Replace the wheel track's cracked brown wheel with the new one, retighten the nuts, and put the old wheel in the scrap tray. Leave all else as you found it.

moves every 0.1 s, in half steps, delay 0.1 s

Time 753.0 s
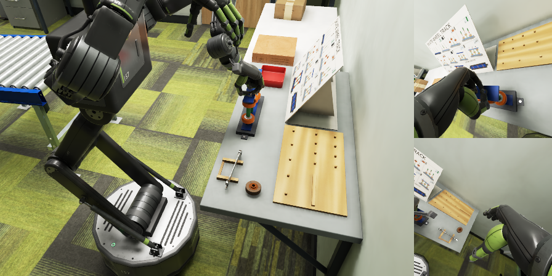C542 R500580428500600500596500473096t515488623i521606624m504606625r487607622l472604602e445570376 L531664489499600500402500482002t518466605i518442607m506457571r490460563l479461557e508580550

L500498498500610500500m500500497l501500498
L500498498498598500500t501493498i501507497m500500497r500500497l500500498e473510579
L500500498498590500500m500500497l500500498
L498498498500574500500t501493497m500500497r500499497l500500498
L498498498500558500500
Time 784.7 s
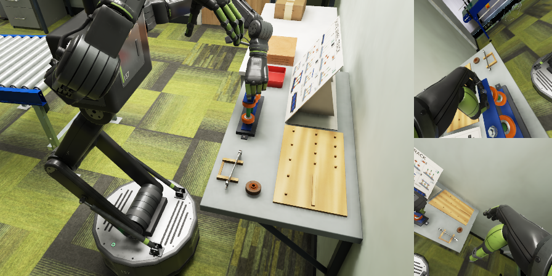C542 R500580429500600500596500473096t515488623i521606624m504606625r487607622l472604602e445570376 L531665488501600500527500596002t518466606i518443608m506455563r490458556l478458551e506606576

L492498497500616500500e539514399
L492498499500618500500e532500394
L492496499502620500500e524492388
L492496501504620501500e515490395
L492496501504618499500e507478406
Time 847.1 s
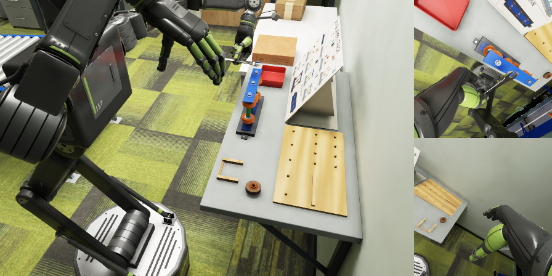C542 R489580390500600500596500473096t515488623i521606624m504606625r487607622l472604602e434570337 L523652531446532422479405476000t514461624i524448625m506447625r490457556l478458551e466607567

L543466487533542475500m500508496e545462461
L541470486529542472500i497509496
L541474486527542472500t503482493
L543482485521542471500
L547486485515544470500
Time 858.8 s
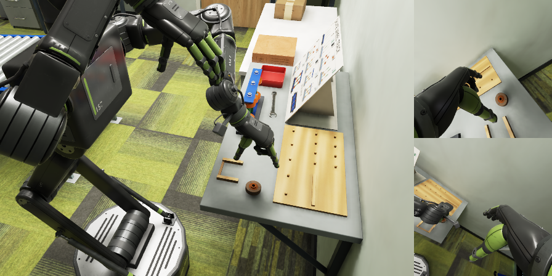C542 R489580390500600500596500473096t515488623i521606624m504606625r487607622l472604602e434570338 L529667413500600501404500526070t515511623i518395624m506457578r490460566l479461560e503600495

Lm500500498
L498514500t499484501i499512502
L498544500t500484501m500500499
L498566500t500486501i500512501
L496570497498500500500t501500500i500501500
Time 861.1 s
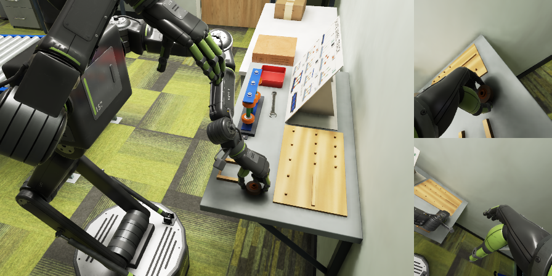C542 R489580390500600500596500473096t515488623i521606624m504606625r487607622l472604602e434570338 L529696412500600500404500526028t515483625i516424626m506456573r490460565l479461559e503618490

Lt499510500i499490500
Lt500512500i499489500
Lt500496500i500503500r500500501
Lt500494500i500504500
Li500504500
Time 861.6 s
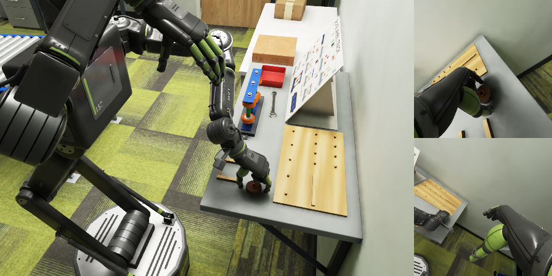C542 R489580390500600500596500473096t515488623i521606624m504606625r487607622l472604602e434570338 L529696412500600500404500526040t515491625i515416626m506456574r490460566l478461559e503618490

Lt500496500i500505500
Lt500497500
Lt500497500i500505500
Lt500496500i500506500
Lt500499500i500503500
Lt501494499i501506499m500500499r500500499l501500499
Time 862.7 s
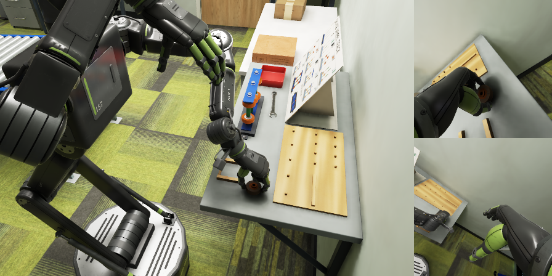C542 R489580390500600500596500473096t515488623i521606624m504606625r487607622l472604602e434570338 L529696412500600500404500526026t515482624i515425626m506456570r490460563l479461557e503618490

Lm500500497r500500497
Lm500500497r500499497l500500498
hold
L500490502m500500497r500499497l500500498
L500472500e502476502
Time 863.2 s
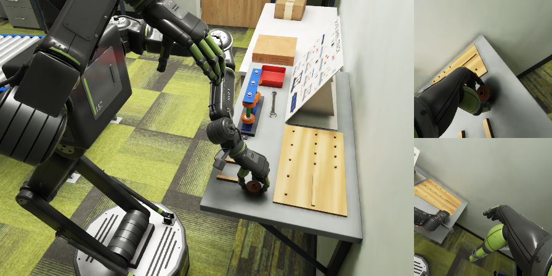C542 R489580390500600500596500473096t515488623i521606624m504606625r487607622l472604602e434570338 L529696412500600500404500526026t515482625i515425626m506456566r490459558l479460553e503618490

L502450502
L499436508m500499498r500499499l500499499
L500428522
L504426551
L508428574r499499499l500499500e498448575
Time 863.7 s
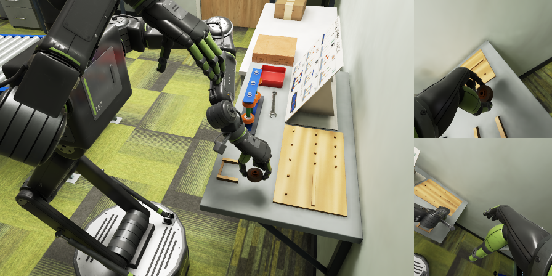C542 R489580389500600500596500473096t515488623i521606624m504606625r487607622l472604602e434570338 L529681415500600500404500526027t515482625i515425626m506455563r490458556l478459551e504610494

L510430585
L512430589
L511432591
L511434591e473466591
L511434591e465466588
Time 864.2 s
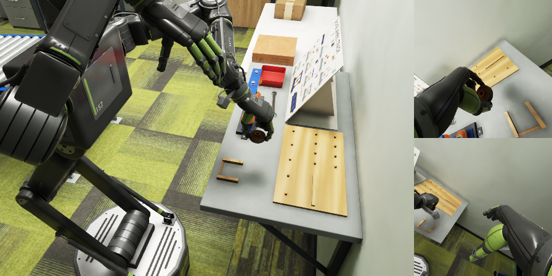C542 R489580390500600500596500473096t515488623i521606624m504606625r487607622l472604602e434570338 L532663438500600500404501526027t515482625i515425626m506455563r490457556l478458551e501598518

L511440591
L512454597
L516466600
L522484603e450508579
L525494604e450512571
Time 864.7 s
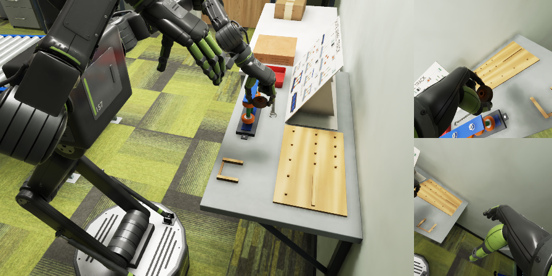C542 R489580390500600500596500473096t515488623i521606624m504606625r487607622l472604602e434570338 L537651464500600500404500526027t515482625i515425626m506455563r490457556l478458551e489594542

L525498606
L525500607
L523500607
L523498605
L525496604
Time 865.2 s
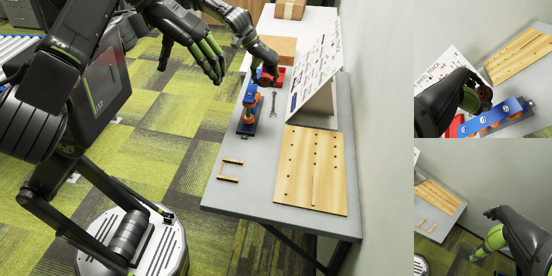C542 R489580390500600500596500473096t515488623i521606624m504606625r487607622l472604602e434570338 L544651494500600500404500526027t515482625i515425626m506455563r490457556l478458551e475600560

L526496602502500500500
L524496601
L523494603
L525494606
L525496606e478502511
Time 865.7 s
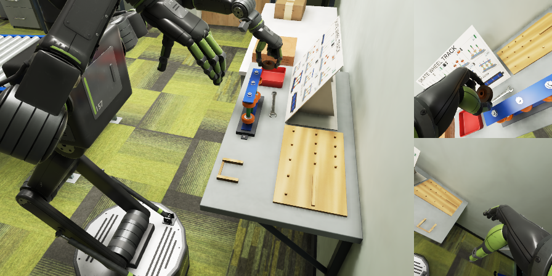C542 R489580390500600500596500473096t515488623i521606624m504606625r487607622l472604602e434570338 L551650522500600500404500526027t515482625i515425626m506455563r490457556l478458551e464605568

L527498608
L529502606
L528516600
L526526589
L520536578
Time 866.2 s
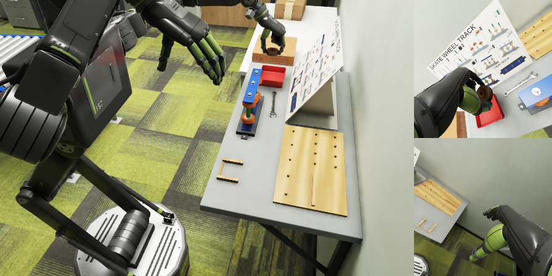C542 R489580390500600500596500473096t515488623i521606624m504606625r487607622l472604602e434570338 L559653551499600500404499526027t515482625i515425626m506455563r490457556l478458551e462606570

L517544572
L515550567500502498500
L515550559
L513550547
L509548532
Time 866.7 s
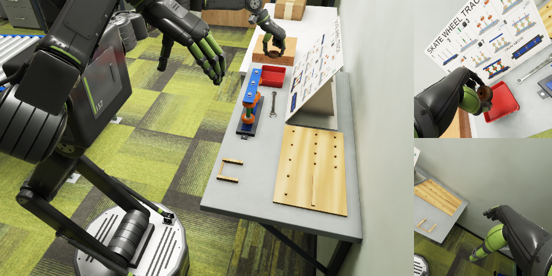C542 R489580390500600500596500473096t515488623i521606624m504606625r487607622l472604602e434570337 L564667569500600500404500527027t515482625i515425626m506455563r490457556l478458551e467609566

Re502500502 L504546515e523512484
L501538504
L500516500
hold
hold
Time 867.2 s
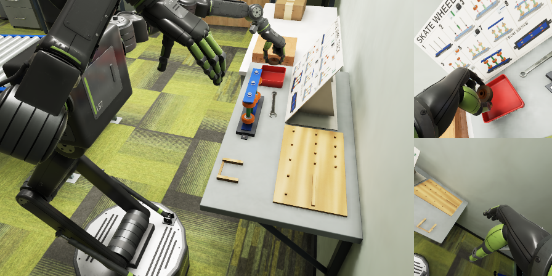C542 R489580390500600500596500473096t515488623i521606624m504606625r487607622l472604602e434570337 L566676573500600500404500527027t515482625i515425626m506455563r490457556l478458551e472612563

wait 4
L497494495
hold
hold
L496496497
hold
L496498497
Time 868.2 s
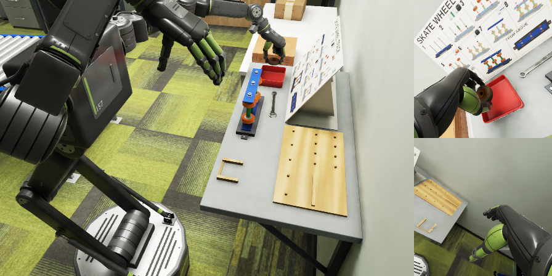C542 R489580390500600500596500473096t515488623i521606624m504606625r487607622l472604602e434570338 L566676572500600500404500527027t515482625i515425626m506455563r490457556l478458551e472612563

L498516498
L500540498
L500552498
L498552500502500500500
L498544500
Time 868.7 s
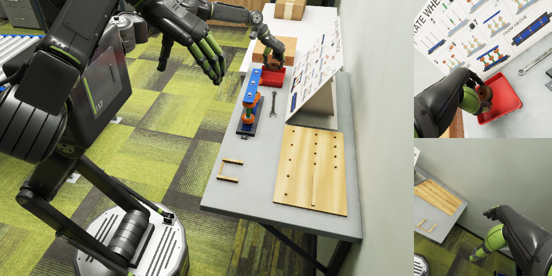C542 R489580390500600500596500473096t515488623i521606624m504606625r487607622l472604602e434570338 L566684572500600500404500527027t515482625i515425626m506455563r490457556l478458551e474615561

L496538499
L496528497
L496520497
L496508499
hold
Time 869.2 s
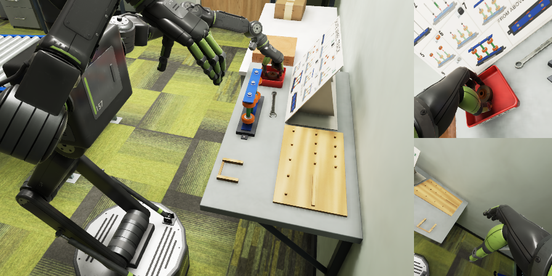C542 R489580390500600500596500473096t515488623i521606624m504606625r487607622l472604602e434570337 L566694572500600501404500527027t515482625i515425626m506455563r490457556l478458551e476620559

hold
Lt500494499i500506499
Lt500499500i500501500
Lt500502500i500498500
Lt500504500i500496500
Lt500507500i500492500m500500502r500501501l500501501
Lm500501506r501503503l500500503
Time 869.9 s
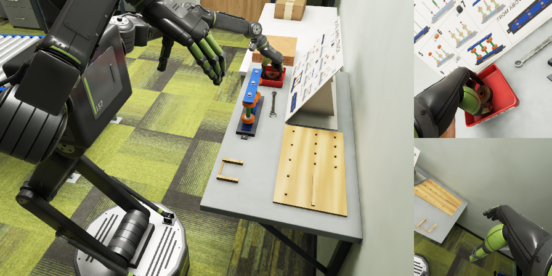C542 R489580390500600500596500473096t515488623i521606624m504606625r487607622l472604602e434570338 L566695572500600501404500527031t515485625i515422626m506455563r490457556l478458551e476621559

Lt500503500i500497500m500502507r500502506l501502505
Lm500501507r500501504l500501503
Lm500500506r500500503l501502505
Lr500500502
Lr500500502
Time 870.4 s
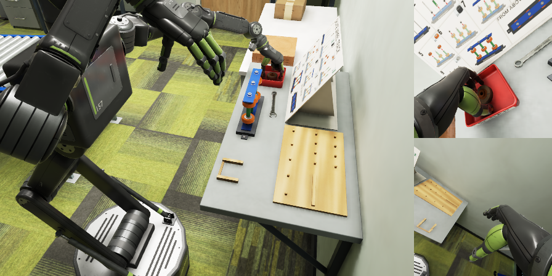C542 R489580390500600500596500473096t515488623i521606624m504606625r487607622l472604602e434570338 L566695572500600501404500527037t515489625i515418626m506457573r490460562l478461557e476621559

Lr500500502
L498488498r500500502l500500501
L496464497r500500502
L494442497r500500502
L494436499
L494434499t500510500i500489500e490466513
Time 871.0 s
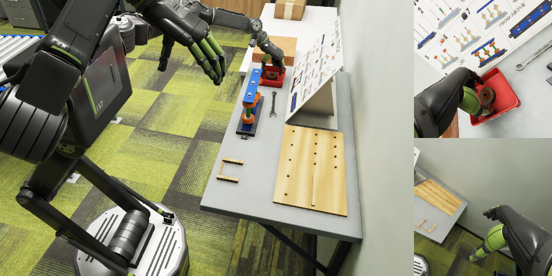C542 R489580390500600500596500473096t515488623i521606624m504606625r487607622l472604602e434570338 L566688572500600501404500527037t515489625i515418626m506456574r490460565l478461560e474617561

L486428498t500517500i500483500
L478418496
L468412497
L462406498
L460404497
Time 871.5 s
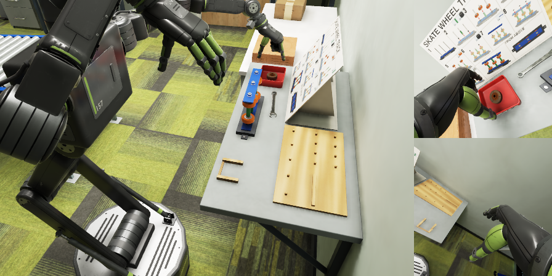C542 R489580390500600500596500473096t515488623i521606624m504606625r487607622l472604602e434570337 L562669572500600501404500527062t515506625i515401626m506456574r490460566l478461560e466609567

L462406496
L463406494
L464404494
L464404496500498502500
L468418497
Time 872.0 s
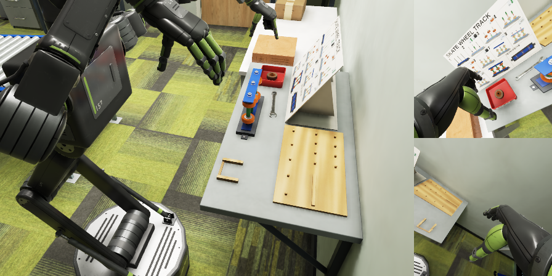C542 R489580390500600500596500473096t515488623i521606624m504606625r487607622l472604602e434570337 L552644571500600501404500527063t515506625i515401626m506456574r490460566l478461560e455607573

L480456497
L492486499
hold
hold
hold
